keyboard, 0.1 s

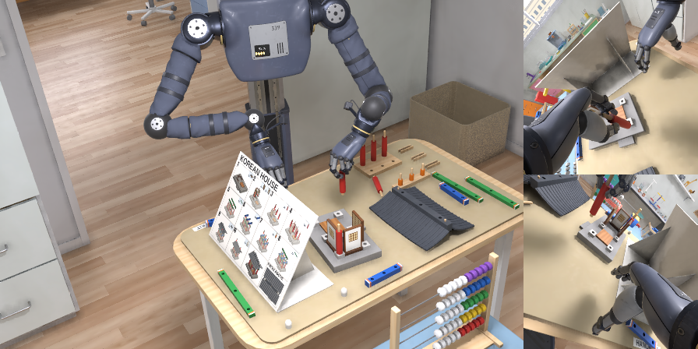R -56 1161 1726, 0 100 0, 44 0 -90, 96, tips 15 -12 123, 21 106 124, 4 106 125, -13 107 122, -28 104 102. L 157 1073 1624, 0 100 0, 87 0 50, 12, tips 15 -34 124, 24 -62 125, 6 -60 124, -10 -42 58, -22 -41 53. Base. Camera 1263, -5 55 84, 100 9 0

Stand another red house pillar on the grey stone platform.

L> a11 f2 s11 e2 x12
